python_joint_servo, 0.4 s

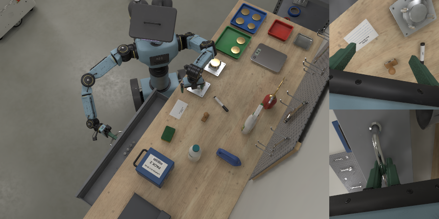R joints 92 65 -123 69 40 52 -38, 592 -403 799, 71 70 0, 0 0 -100, 11. L joints 131 15 -100 52 122 -115 42, 477 137 1085, 0 0 -100, 0 100 0, 110. Torso joints 48. Camera 1256 -148 2656, -40 5 -92, 20 98 -3
right.servo_j([1.605, 1.133, -2.152, 1.196, 0.691, 0.901, -0.662])
right.gripper.move(0.011)
left.servo_j([2.293, 0.256, -1.737, 0.913, 2.132, -2.008, 0.725])
left.gripper.move(0.110)
torso.move(0.048)

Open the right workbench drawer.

right.servo_j([1.609, 1.199, -2.160, 1.222, 0.651, 0.940, -0.650])
right.gripper.move(0.001)
left.servo_j([2.294, 0.257, -1.737, 0.914, 2.132, -2.008, 0.726])
